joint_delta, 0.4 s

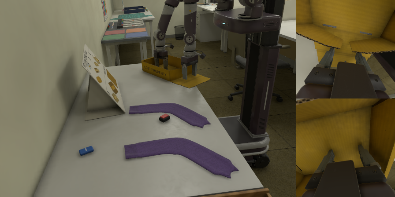R joints -14 77 4 73 0 25 -18, 509 -76 15, 0 0 -100, 53 -84 0, 79. L joints -8 43 48 87 -7 2 -43, 366 147 27, 0 0 -100, -84 -54 0, 68. Torso joints 779. Base. Camera 672 1447 556, -3 -89 -45, -99 8 -8

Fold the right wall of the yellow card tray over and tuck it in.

R500519499484501499498501 L493506484503516508491500 T498 B500500500
